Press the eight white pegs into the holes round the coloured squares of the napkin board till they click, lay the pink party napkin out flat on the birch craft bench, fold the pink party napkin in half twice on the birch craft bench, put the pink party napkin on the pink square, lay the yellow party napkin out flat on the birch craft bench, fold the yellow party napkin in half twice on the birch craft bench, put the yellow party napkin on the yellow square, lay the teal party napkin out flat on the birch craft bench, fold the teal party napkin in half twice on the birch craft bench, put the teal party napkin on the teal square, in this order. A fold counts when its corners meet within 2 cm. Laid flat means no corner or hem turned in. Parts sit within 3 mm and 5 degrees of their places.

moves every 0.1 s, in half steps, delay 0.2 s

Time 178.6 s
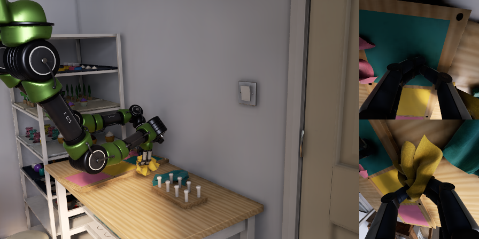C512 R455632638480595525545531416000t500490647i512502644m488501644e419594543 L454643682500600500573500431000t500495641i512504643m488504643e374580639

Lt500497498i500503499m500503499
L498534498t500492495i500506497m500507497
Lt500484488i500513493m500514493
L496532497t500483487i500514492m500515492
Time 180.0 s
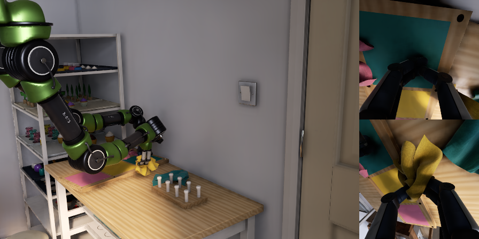C512 R454632639480595525545531416000t500491647i512502644m488501644e419594543 L454644682501600500573500431000t500492637i512508639m488507639e375580640

R488500508
R489500506
R489500506
R489502506
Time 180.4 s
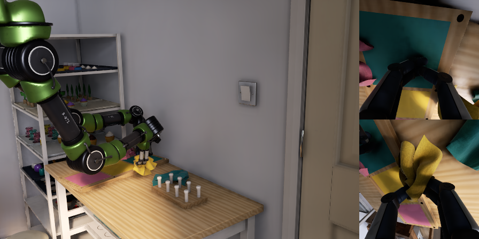C512 R451632640481595525545531416000t500491647i512502644m488501644e418595543 L454644682501600500573500431000t500492637i512508639m488507639e375580640

R488500508
R488500508
R488500508
R488502508
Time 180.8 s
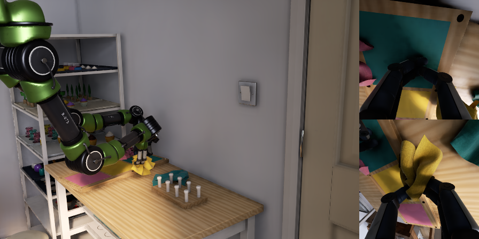C512 R449632641481595525545531416000t500491647i512502644m488501644e417595543 L454644682501600500573500431000t500492637i512508639m488507639e375580640

R488502508
R488502508
R488502508
R488502508498500498500
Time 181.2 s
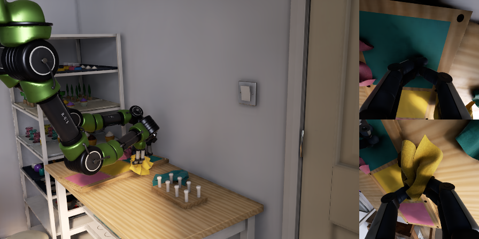C512 R447632642481595525545531416000t500491647i512502644m488501644e416595543 L454644682501600500573500431000t500492637i512508639m488507639e375580640

R488500508
R488500510
R488502510
R488502510
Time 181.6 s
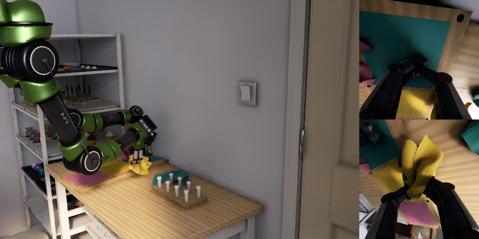C512 R444632643482595525545530416000t500491647i512502644m488501644e415595543 L454644682501600500573500431000t500492637i512508639m488507639e375580640

R488502508
R488502508
R490504508
R490504510
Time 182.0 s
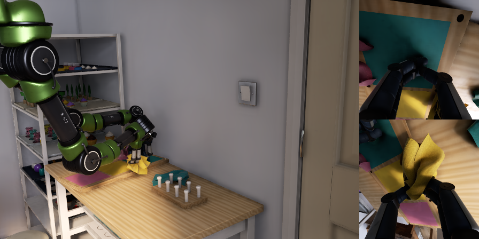C512 R442632644482595525545530416000t500491647i512502644m488501645e414595544 L454644682501600500573500431000t500492637i512508639m488507639e375580640

R490504510
R488502510
R488502510
R490502510
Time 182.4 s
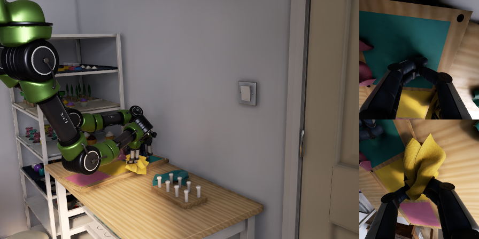C512 R440633645483595525545530416000t500491647i512502644m488501645e413595544 L454644682501600500573500431000t500492637i512508639m488507639e375580640

R490502510
R490502510
R490504510
R490504510
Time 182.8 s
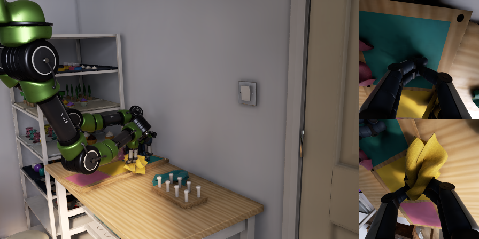C512 R438633647483595525545530416000t500491647i512502644m488501645e413595545 L454644682501600500573500431000t500492637i512508639m488507639e375580640

R490504510
R490504510
R489502512
R487502512
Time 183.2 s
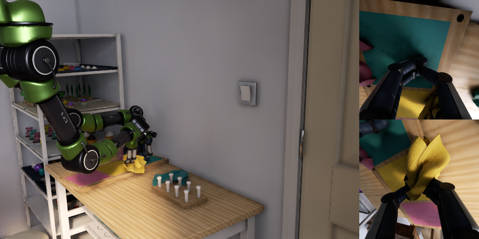C512 R437633648482595525545530416000t500491647i512502644m488501645e412595546 L454644682501600500573500431000t500492637i512508639m488507639e375580640

R489502512
R492502509
Lm500512495
hold
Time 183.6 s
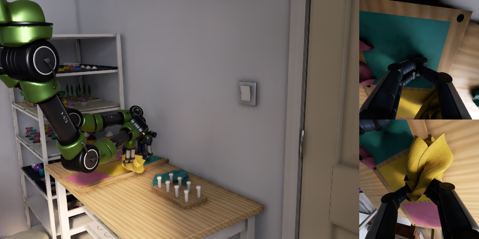C512 R435634650483595525545530416000t500491647i512502644m488501645e412595546 L454644682501600500573500431000t500492637i512508639m488507639e375580640

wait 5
R496500499
R494500499
R492500498
hold
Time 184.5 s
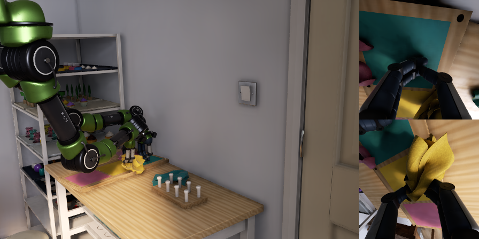C512 R435634651483595525545530416000t500491647i512502644m488501645e412595547 L454644682501600500573500431000t500492637i512508639m488507639e375580640

R492498500
hold
R492498500
R492500498
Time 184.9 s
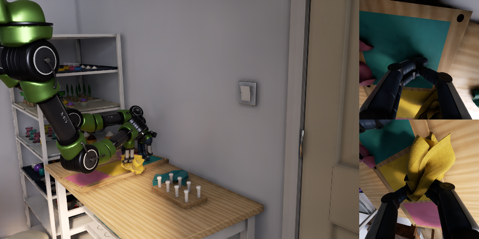C512 R434634650483595525545530416000t500491647i512502644m488501645e411595546 L454644682501600500573500431000t500492637i512508639m488507639e375580640

R490500498
hold
R490498498
R490498498
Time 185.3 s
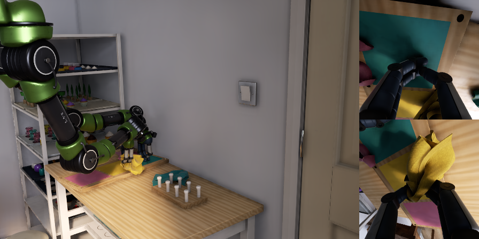C512 R433634650483595525545530416000t500491647i512502644m488501645e411595546 L454644682501600500573500431000t500492637i512508639m488507639e375580640

R488498498
R488498498
R488498498499498504500
R488496498
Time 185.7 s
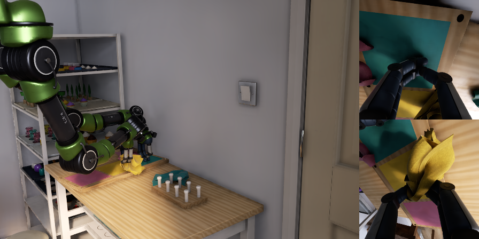C512 R433633650483595525545530416000t500491647i512502644m488501645e411595546 L454644682501600500573500431000t500491637i512508639m488507639e375580640

R486496497
R486496497
R484496497
R484496497
